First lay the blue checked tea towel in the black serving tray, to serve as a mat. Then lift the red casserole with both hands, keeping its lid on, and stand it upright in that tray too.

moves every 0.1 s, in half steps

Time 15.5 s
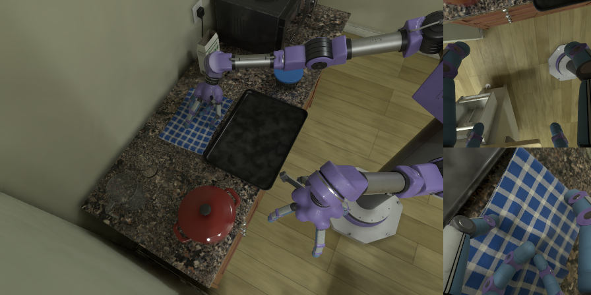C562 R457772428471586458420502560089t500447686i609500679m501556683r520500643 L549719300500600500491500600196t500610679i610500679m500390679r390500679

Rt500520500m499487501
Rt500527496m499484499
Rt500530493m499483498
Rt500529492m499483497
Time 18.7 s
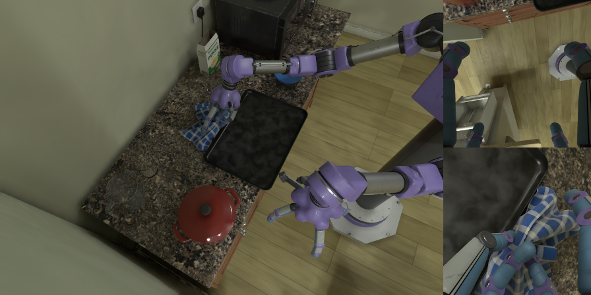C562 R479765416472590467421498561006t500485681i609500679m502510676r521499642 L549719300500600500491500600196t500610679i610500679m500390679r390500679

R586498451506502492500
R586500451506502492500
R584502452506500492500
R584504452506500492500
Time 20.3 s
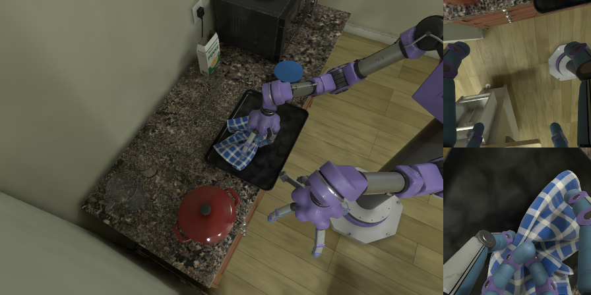C562 R518772394482596480422499563004t500485681i609500679m504509675r521499642 L549719300500600500491500600196t500610679i610500679m500390679r390500679

Rt500514493
Rt500507497
Rt500504499
Rt500505498
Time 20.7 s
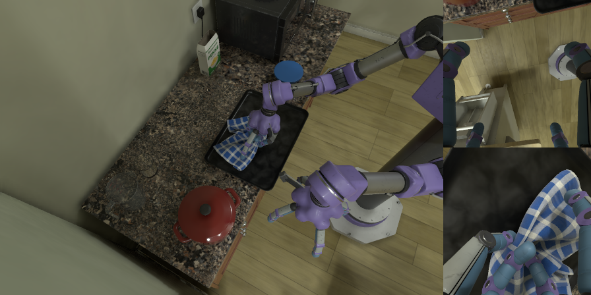C562 R519772394482596480422498563005t500485681i609500679m504509674r521500642 L549719300500600500491500600196t500610679i610500679m500390679r390500679

Rt500509496
Rt500514493
Rt500519490
Rt500523487
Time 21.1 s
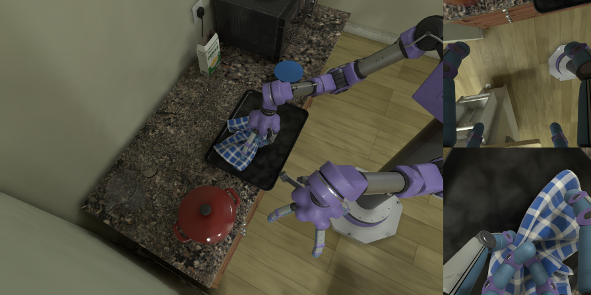C562 R519772394482596480422499563004t500485681i609500679m504509674r521499642 L549719300500600500491500600196t500610679i610500679m500390679r390500679

Rt500526484
Rt500512494
Rt500506497
Rt500496498m496496501
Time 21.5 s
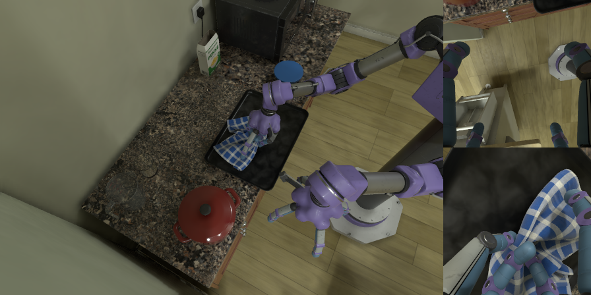C562 R519772394482596480422499563004t500486681i609500679m504510675r521500642 L549719300500600500491500600196t500610679i610500679m500390679r390500679

Rt500487499
Rt500487499m496498502
Rt500488497m495501503
Rt500488496m495503504
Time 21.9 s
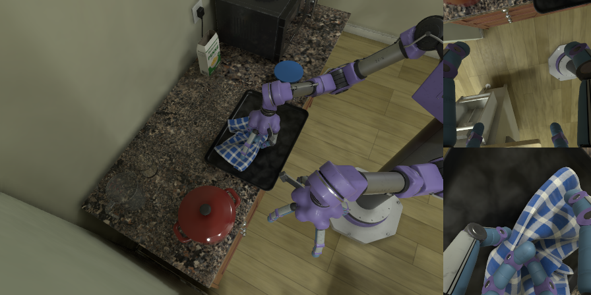C562 R518772394482596480422499563013t500473679i609500679m505505675r521500642 L549719300500600500491500600196t500610679i610500679m500390679r390500679

Rt500488496
Rt500483498
Rt500490502
Rt500496503
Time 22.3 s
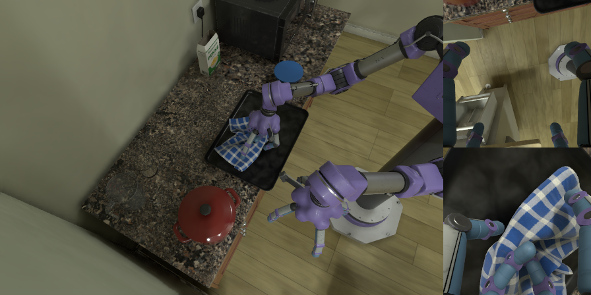C562 R518772394482596480422499563029t500456676i609500679m504504675r521500642 L549719300500600500491500600196t500610679i610500679m500390679r390500679

Rt500502503
hold
hold
Rt500502500
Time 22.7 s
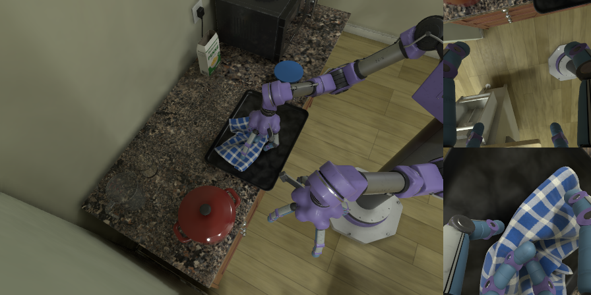C562 R519772394482596479422499563027t500457679i609500679m504504675r521500642 L549719300500600500491500600196t500610679i610500679m500390679r390500679

Rt500502500
Rt500503500
R500514500496500495500
R499514502490500486500t500500499
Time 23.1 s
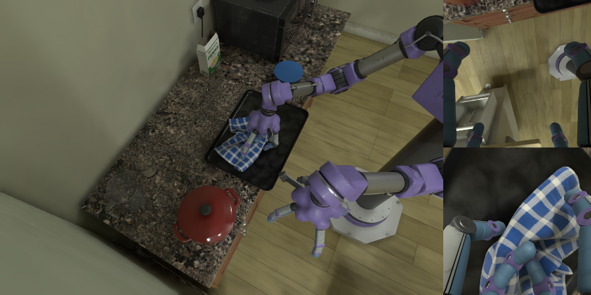C562 R519772394483596479422500563024t500460679i609500679m504504675r521500642 L549719300500600500491500600196t500610679i610500679m500390679r390500679

R497512503486500481500t500498500
R493512504483502478500
R488512508486502481500
R478512517493500490500
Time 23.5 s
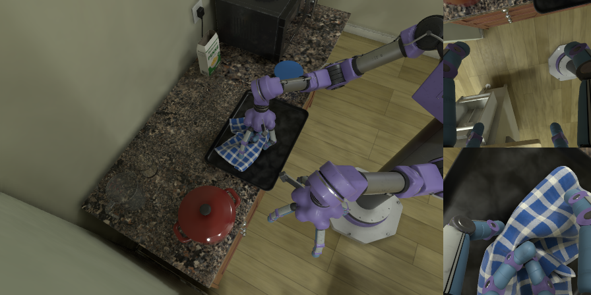C562 R518773395495595469424517563023t500458679i609500679m504501674r521500642 L549719300500600500491500600196t500610679i610500679m500390679r390500679

R465510524m496509505
R455508531499500498500
R449506533
R448506535
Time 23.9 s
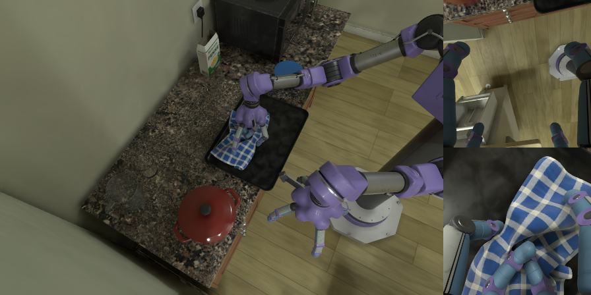C562 R509773400498595468424520562021t500458679i609500679m502498672r521500642 L549719300500600500491500600196t500610679i610500679m500390679r390500679

R450506535
R453506532
R459506526
R469506521
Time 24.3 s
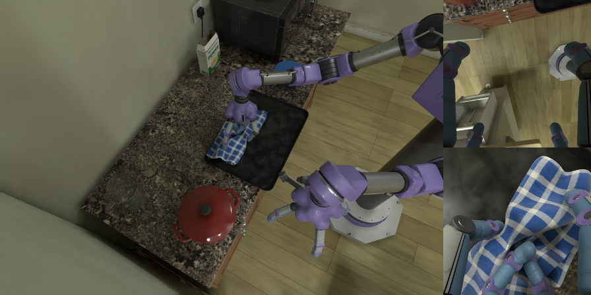C562 R500773406498595468424520562021t500458679i609500679m502499672r521500642 L549719300500600500491500600196t500610679i610500679m500390679r390500679

R480506516
R490506509
hold
hold
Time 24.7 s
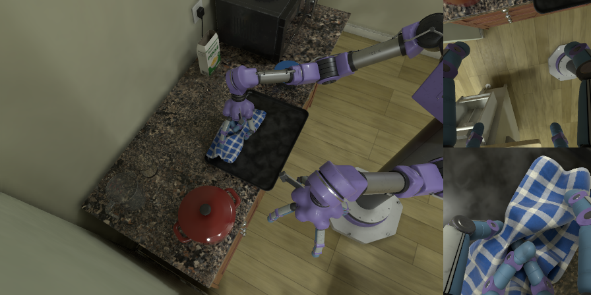C562 R498773408498595468424519562021t500458679i609500679m502499672r521500642 L549719300500600500491500600196t500610679i610500679m500390679r390500679

R495488504
R493466504502500501500
R496448499510498506500
R504444493518496512500
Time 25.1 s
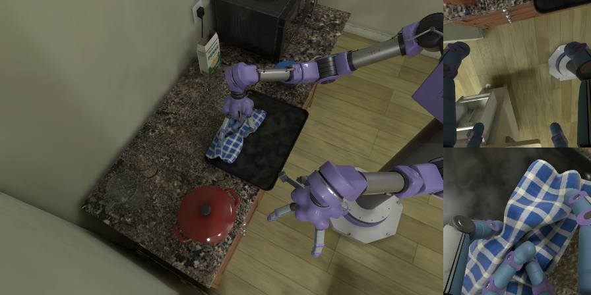C562 R497767408496596471423516562031t500458679i609500679m500509678r521500642 L549719300500600500491500600196t500610679i610500679m500390679r390500679

R512458484525492516500
R519478480530492517500
R517492481527494513500
hold
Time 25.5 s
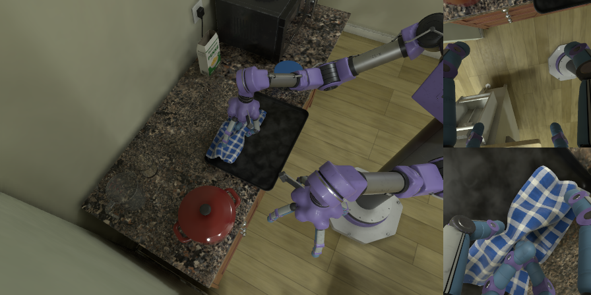C562 R500761405486598488420496560032t500458679i609500679m500510678r521500642 L549719300500600500491500600196t500610679i610500679m500390679r390500679

R501500498504498501500
hold
hold
R509492493510498506500
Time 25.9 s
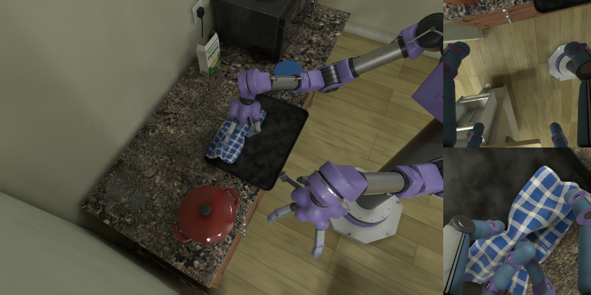C562 R500761405486598490419494559032t500458679i609500679m500510678r521500642 L549719300500600500491500600196t500610679i610500679m500390679r390500679

R515486486518494512500
R521488478525492516500
R521494480530492517500
R519498480528494517500
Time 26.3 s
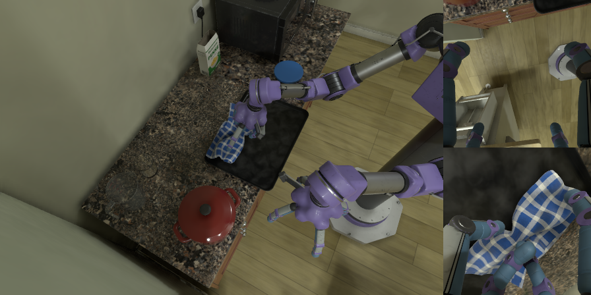C562 R503759402476597505418477552032t500458679i609500679m500510679r521500642 L549719300500600500491500600196t500610679i610500679m500390679r390500679

R516498483525496514500
R513500488519496509500
R510500491512496507500
hold
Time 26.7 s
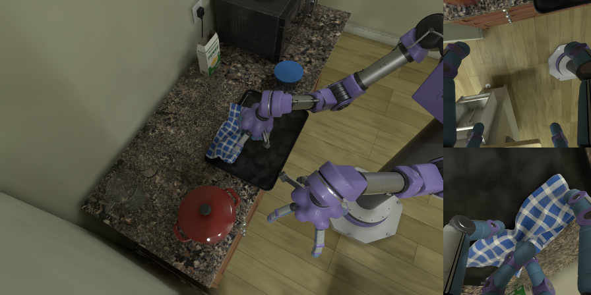C562 R506758399468593517419463546032t500458679i609500679m500510679r521500642 L549719300500600500491500600196t500610679i610500679m500390679r390500679

R502500499502500501500
R500500500
hold
hold
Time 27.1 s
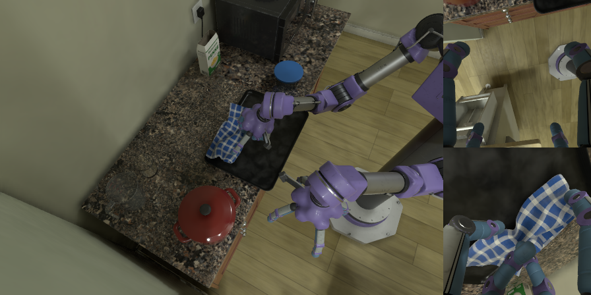C562 R506758399467593518419462545032t500458679i609500679m500510679r521500642 L549719300500600500491500600196t500610679i610500679m500390679r390500679

Rt500513503i497500499m500510501r491500513
Rt500517500r486500516
Rt500525494i496500500m500513503r485500516
Rt500530487i496500500m500523508r484500515
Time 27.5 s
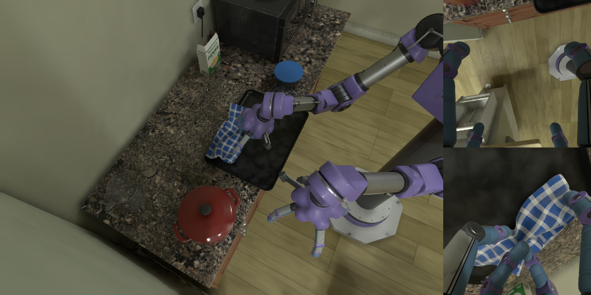C562 R506758399467593518419462545024t500475679i606500678m500519680r509500656 L549719300500600500491500600196t500610679i610500679m500390679r390500679

Rt500528486m500523507r483500514
Rt500525486m500523506r482500513
Rt500525484i499500500m500524504r481497513
Rt500525482m500524503
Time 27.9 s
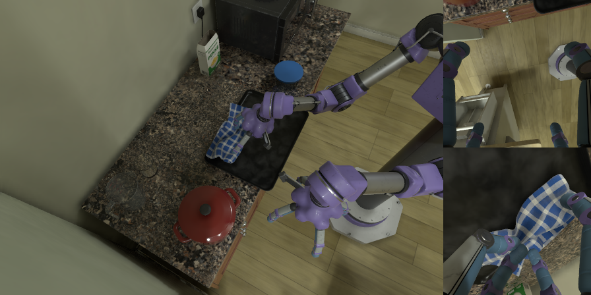C562 R506758399467593518419462545031t500495672i602500679m500546688r504507661 L549719300500600500491500600196t500610679i610500679m500390679r390500679

Rt500526480m500524501
Rt500525479m500522500
Rt500524476m500521498
Rt500521481m500520497
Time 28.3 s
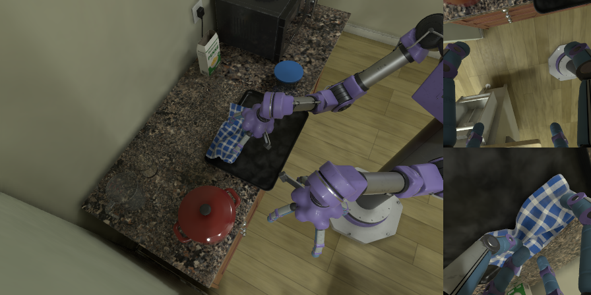C562 R506758399467593518419462545054t500500671i602500679m500574689r504511660 L549719300500600500491500600196t500610679i610500679m500390679r390500679

Rt500519484m500518497r481489514
Rt500483505i517500494m500517496r486488512
Rt500483505i522500491m500518495r485488509
Rt500483505i522500491m500516495r483490512
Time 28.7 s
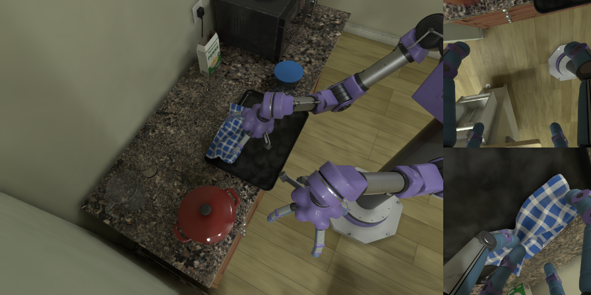C562 R506758399467593518419462545087t500488676i615500675m500595685r496503667 L549719300500600500491500600196t500610679i610500679m500390679r390500679

Rt500466513i516500492m500515494r480497511
Rt500457512i511500494r480499510
Rt500457509r479500509
Rt500461501r478500508
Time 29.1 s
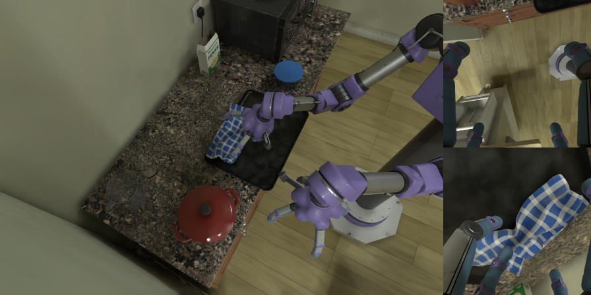C562 R506758399467593518419462545144t500445689i631500666m500609679r473500679 L549719300500600500491500600196t500610679i610500679m500390679r390500679

Rt500462497i501500500r478500507
Rt500462494r477500505
Rt500463489r477500503
Rt500467487r476500502
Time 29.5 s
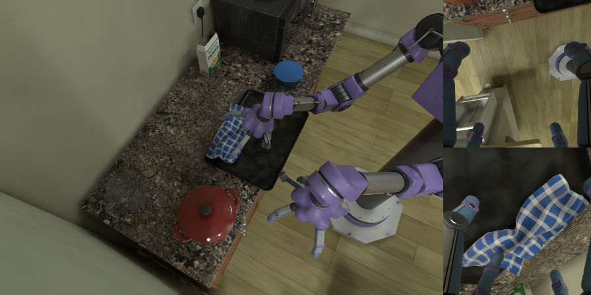C562 R506758399467593518419462545192t500398684i632500666m500610679r447500686 L549719300500600500491500600196t500610679i610500679m500390679r390500679

Rt500472486r476500501
Rt500476485r476500499
R498500501502498499500t500486490r476500497
R490496507507488496500t500495495r476500496
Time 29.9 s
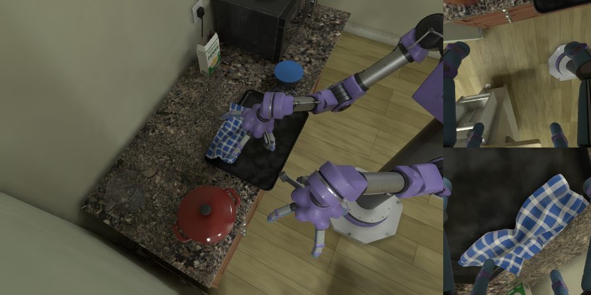C562 R506758399467593518419462545196t500366666i632500666m500610679r418500686 L549719300500600500491500600196t500610679i610500679m500390679r390500679

R479490514513474494500t500502500r478500495
R471484523517462493500r480500494
R466482526521456492500
R462484529523452492500
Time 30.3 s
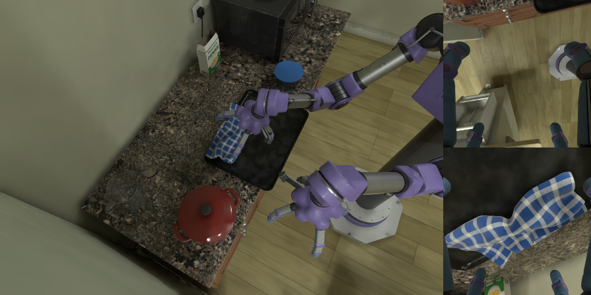C562 R501756404467592521409463519196t500368666i632500666m500610679r394500680 L549719300500600500491500600196t500610679i610500679m500390679r390500679

R462484527523452494500
R464488529521456494500
R464494527517462495500
R467508522512476497500
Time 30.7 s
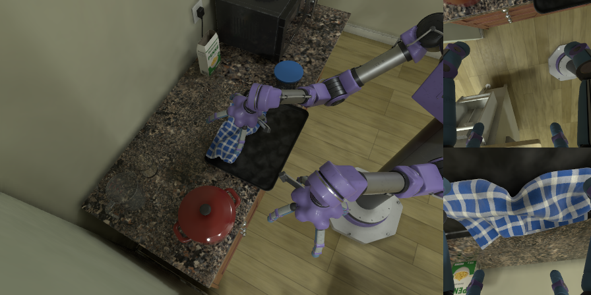C562 R493753410464590524407468483196t500368666i632500666m500610679r391500679 L549719300500600500491500600196t500610679i610500679m500390679r390500679

R473520516506488498500
R484516509
hold
hold
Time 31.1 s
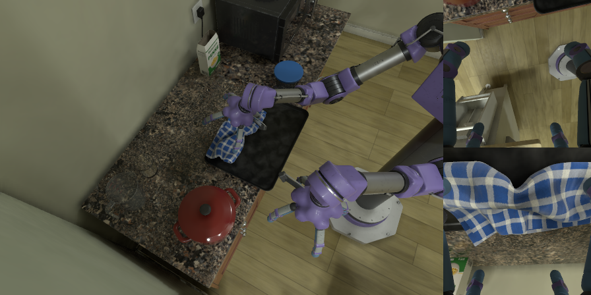C562 R489756412464590524408469477196t500368666i632500666m500610679r391500679 L549719300500600500491500600196t500610679i610500679m500390679r390500679

hold
hold
R500504500
R498508501
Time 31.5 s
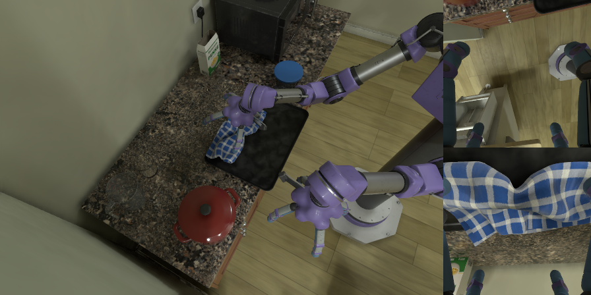C562 R489756412464590524408469477196t500368666i632500666m500610679r391500679 L549719300500600500491500600196t500610679i610500679m500390679r390500679

R498510501
R498510501
R500512500
R500514500
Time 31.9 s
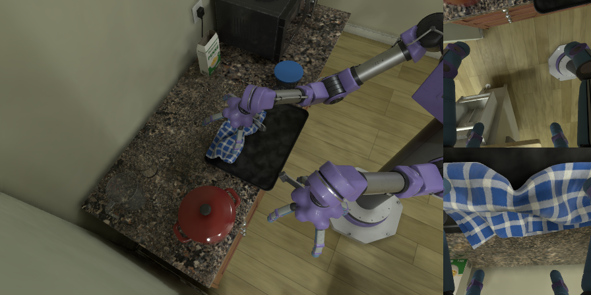C562 R488758412464590524408469477196t500368666i632500666m500610679r391500679 L549719300500600500491500600196t500610679i610500679m500390679r390500679

R500512500
R500512500
R500512500
R500512500
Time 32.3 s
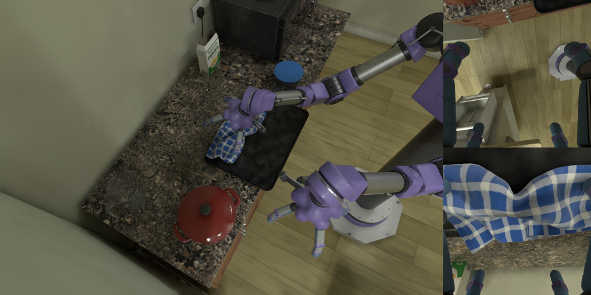C562 R488761412464590524408469477196t500368666i632500666m500610679r391500679 L549719300500600500491500600196t500610679i610500679m500390679r390500679

R500510500
R500510500
R500510500
R500510500
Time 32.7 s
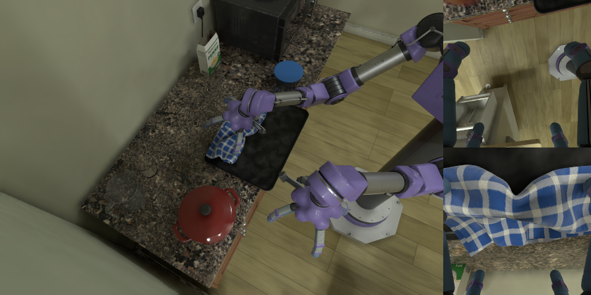C562 R488763412464590524408469477196t500368666i632500666m500610679r391500679 L549719300500600500491500600196t500610679i610500679m500390679r390500679

R500510500
R500512500
R500512500
R500514500
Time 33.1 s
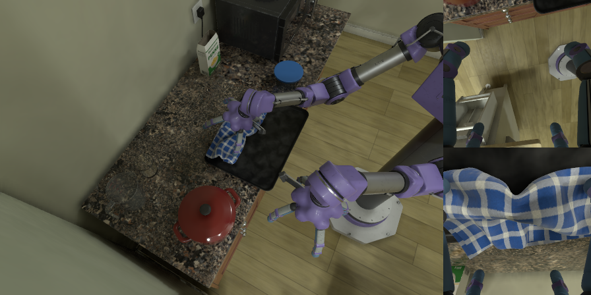C562 R488764412464590524408469478196t500367665i632501666m500610679r391500679 L549719300500600500491500600196t500610679i610500679m500390679r390500679

R500516500502500501500
R500500500500500500500
R500498500502500501500
hold
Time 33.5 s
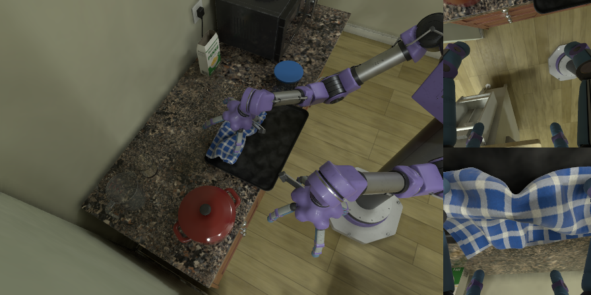C562 R488764412465591522407469478196t500367666i632500666m500610679r391500679 L549719300500600500491500600196t500610679i610500679m500390679r390500679

hold
hold
hold
R509502495504500501500
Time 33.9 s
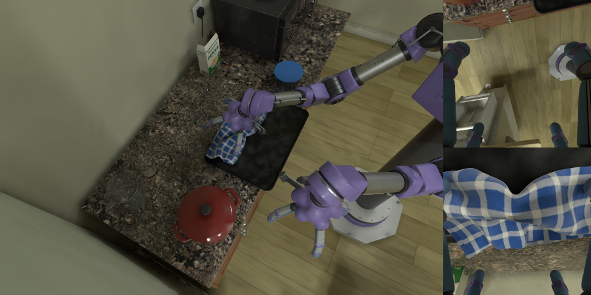C562 R488764412464590523408469477196t500368666i632501666m500610679r391500679 L549719300500600500491500600196t500610679i610500679m500390679r390500679

R522502490
R538502479503498503500
R550502471503496503500
R561500464505494503500
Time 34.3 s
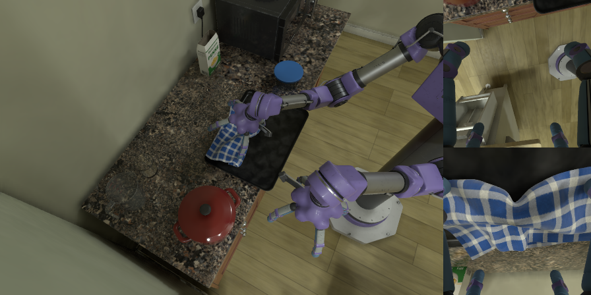C562 R495764408462589524408468476196t500368666i632502666m500610679r391500679 L549719300500600500491500600196t500610679i610500679m500390679r390500679

R564498461505494503500
R568500460505494503500
R568498460505496503500
R552498469502496501500
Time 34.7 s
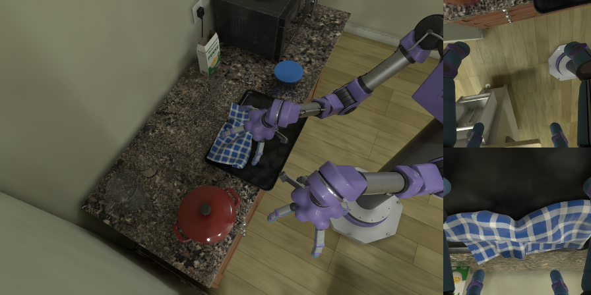C562 R509764400459588524410466471196t500368666i632500666m500610679r391500679 L549719300500600500491500600196t500610679i610500679m500390679r390500679

R525498485
hold
hold
R490484503500496500500
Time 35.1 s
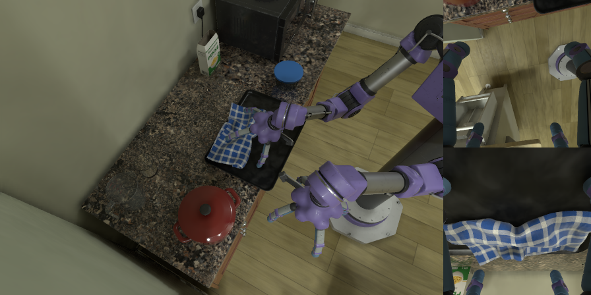C562 R512764398458588524411466470196t500368666i632500666m500610679r391500679 L549719300500600500491500600196t500610679i610500679m500390679r390500679

R479466506499492498500
R462460513499490496500
R449468518499490496500
R441480525499490498500
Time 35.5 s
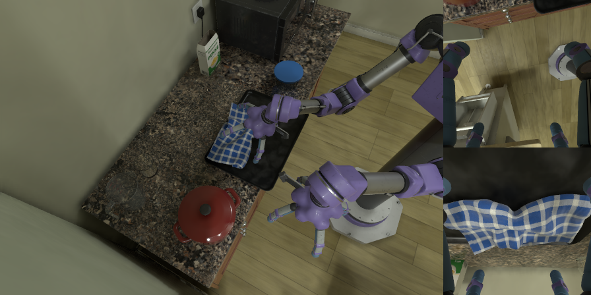C562 R505757400459589521412467465196t500368666i632500666m500610679r391500679 L549719300500600500491500600196t500610679i610500679m500390679r390500679

R439492525498492499500
R447510525498494501500
R458526520500494500500
R476536511
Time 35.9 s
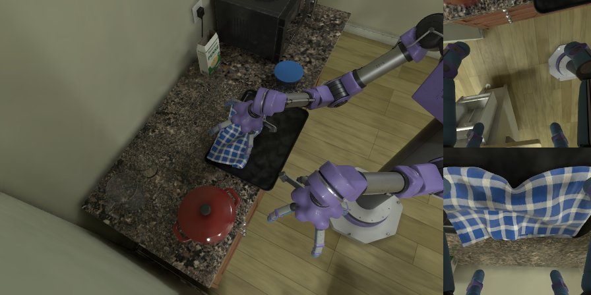C562 R494758405459589519414468460196t500368666i632500666m500610679r391500679 L549719300500600500491500600196t500610679i610500679m500390679r390500679

R491538505
R500534500
R502524499
R502514499
